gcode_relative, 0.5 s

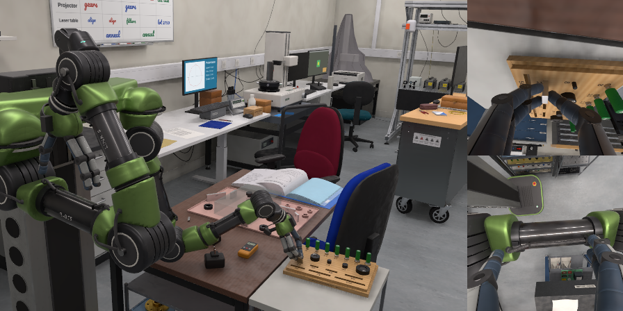R 252 -229 1261, 0 0 -100, 100 0 0, 126, tips 0 -75 146, 12 74 147, -12 74 147. L 529 506 798, 53 -1 -85, 1 100 0, 4, tips 0 11 145, 12 -11 147, -12 -10 147. Base. Camera 978 -836 1586, -45 84 -29, 88 48 3

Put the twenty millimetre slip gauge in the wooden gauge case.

T2 G91 G1 X2.9 Y0.1 Z-8.9 A-0.3 B4.1 C-0.2 S0.0
